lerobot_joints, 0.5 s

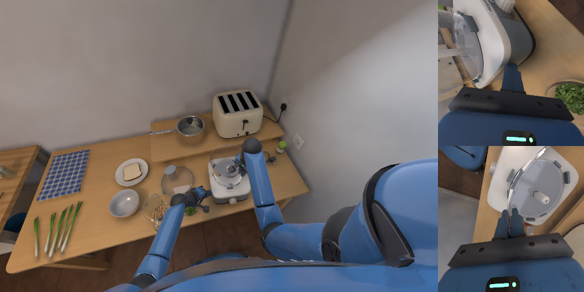R joints 4 6 105 3 -108 54, 478 -235 227, 6 4 -100, 84 53 7, 8. L joints -23 1 76 38 -46 31, 471 -57 95, 33 -62 -71, -32 63 -70, 0. Torso joints 843. Base. Camera 104 -19 981, 59 -15 -79, -25 -97 0
{"right_j1.pos": 4.1, "right_j2.pos": 6.0, "right_j3.pos": 105.1, "right_j4.pos": 2.6, "right_j5.pos": -107.6, "right_j6.pos": 54.4, "right_grip.pos": 8, "left_j1.pos": -23.2, "left_j2.pos": 1.0, "left_j3.pos": 75.6, "left_j4.pos": 37.8, "left_j5.pos": -45.5, "left_j6.pos": 31.1, "left_grip.pos": 0, "t1.pos": 842.8, "forward.pos": 0.0, "left.pos": 0.0, "turn_left.pos": 0.0}

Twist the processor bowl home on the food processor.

{"right_j1.pos": 3.6, "right_j2.pos": 5.3, "right_j3.pos": 105.9, "right_j4.pos": 3.3, "right_j5.pos": -107.3, "right_j6.pos": 57.6, "right_grip.pos": 0, "left_j1.pos": -23.8, "left_j2.pos": 1.4, "left_j3.pos": 74.7, "left_j4.pos": 38.4, "left_j5.pos": -45.4, "left_j6.pos": 30.9, "left_grip.pos": 0, "t1.pos": 842.5, "forward.pos": -0.1, "left.pos": 0.1, "turn_left.pos": 0.0}
